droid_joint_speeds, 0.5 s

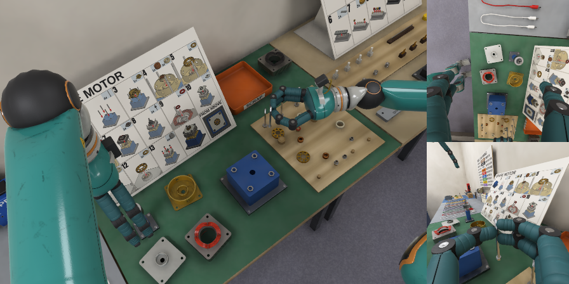R joints 29 56 -24 105 131 -14 16, 562 -171 141, 68 73 -3, 73 -68 -1, 0, tips 0 -10 130, 12 6 131, -12 6 131. L joints 118 54 -83 61 -72 101 20, 582 226 297, 0 0 -100, 97 -23 -1, 126, tips 0 75 145, 12 -74 147, -12 -74 147. Torso joints 461. Base. Camera 277 262 778, 44 -36 -82, -75 -65 -11

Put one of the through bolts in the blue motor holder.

[0.50, -0.43, -0.23, -0.55, 0.13, -0.73, -0.27, 1.00, 0.000, 0.003, -0.003, 0.000, 0.000, 0.000, 0.000, 0.000, 0.000, -0.01, 0.00, 0.00, 0.00, 0.00, 0.00, 0.00, 0.00, 0.000, 0.000, 0.000, 0.000, 0.000, 0.000, 0.000, 0.000, 0.000, 0.002, 0.000, 0.000, 0.000]
